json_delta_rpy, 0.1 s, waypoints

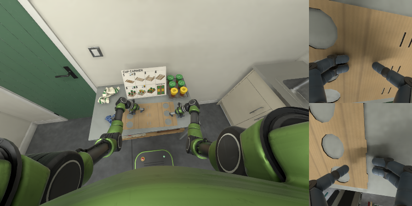R 462 -243 793, 0 23 -97, -1 -97 -23, 48, tips 0 -33 129, 12 32 131, -12 32 131. L 540 110 786, 0 -15 -99, -1 -99 15, 47, tips 0 33 130, 12 -31 130, -12 -31 130. Base. Head -6 60. Camera 99 -8 1716, 50 -5 -87, -10 -99 0

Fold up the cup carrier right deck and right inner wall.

{"right": {"position": {"x": -0.7, "y": -0.8, "z": -0.9}, "rotation": {"roll": -0.8, "pitch": -0.1, "yaw": -0.1}, "thumb": {"thumb_x": 0.0, "thumb_y": -0.4, "thumb_z": 0.8}, "index": {"index_x": 0.0, "index_y": 0.2, "index_z": 0.0}, "middle": {"middle_x": 0.0, "middle_y": 0.0, "middle_z": -0.7}}, "left": {"position": {"x": -0.3, "y": -0.2, "z": -2.1}, "rotation": {"roll": 0.4, "pitch": 0.2, "yaw": -0.1}, "thumb": {"thumb_x": 0.0, "thumb_y": 0.7, "thumb_z": 0.1}, "index": {"index_x": 0.0, "index_y": -0.3, "index_z": 1.2}, "middle": {"middle_x": 0.0, "middle_y": -0.5, "middle_z": 0.6}}, "base": {"forward": 0.0, "left": -0.1, "turn_left": 0.0}, "head": {"pan": -0.9, "tilt": -0.9}}
